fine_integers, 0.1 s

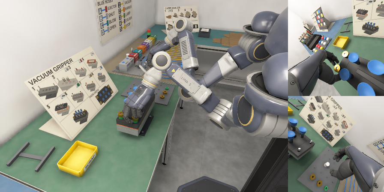R 490 -248 993, 1 0 -100, 98 21 1, 32, tips 15 23 124, 24 70 125, 7 70 126, -10 40 66, -21 39 60. L 453 91 935, 0 0 -100, -46 -89 0, 35, tips 15 -22 124, 24 -72 126, 6 -72 125, -9 -40 63, -21 -39 57. Base. Camera 210 572 1411, 32 -75 -57, -92 -40 0
49007,-24828,99309,19781,24367,71,3244,1528,2291,12431,2371,7029,12504,684,7042,12558,-998,4012,6580,-2122,3880,5979,45257,9114,93531,-30520,7399,67,3541,1451,-2196,12429,2416,-7249,12576,605,-7225,12505,-945,-3971,6264,-2109,-3940,5690,0,0,0

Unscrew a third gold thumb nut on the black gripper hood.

49005,-24834,99310,19774,24357,51,3230,1459,2375,12431,2369,7035,12502,683,7053,12563,-1001,4008,6547,-2108,3882,5986,45228,9091,93481,-29249,11597,3,3612,1530,-2121,12431,2412,-7317,12573,600,-7304,12539,-946,-3994,6387,-2114,-3896,5852,-10,-12,0
